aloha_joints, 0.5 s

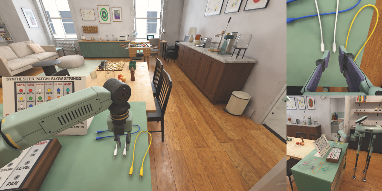R joints -80 109 72 127 63 94 -51, 562 73 67, -3 0 -100, 2 -100 0, 24. Torso joints 587. Base. Head -1 31. Camera 246 -2 490, 86 -2 -51, -2 -100 0
[-1.404, 1.899, 1.255, 2.211, 1.096, 1.637, -0.890, 0.20, 0.587, 0.000, 0.000, 0.000, -0.023, 0.541]

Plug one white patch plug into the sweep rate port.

[-1.370, 1.856, 1.379, 2.224, 1.203, 1.566, -0.905, 0.20, 0.587, 0.000, 0.000, 0.000, -0.023, 0.541]
